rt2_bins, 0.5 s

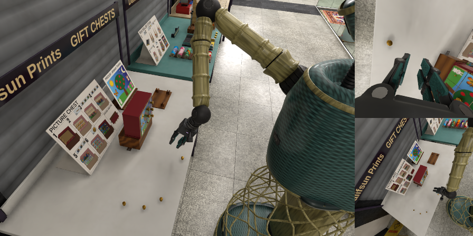R 584 -184 97, 44 -11 -89, 87 -20 45, 30. Base. Camera 621 647 987, -3 -75 -66, -100 0 5

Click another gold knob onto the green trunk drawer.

0 102 154 105 145 196 130 186 128 128 128
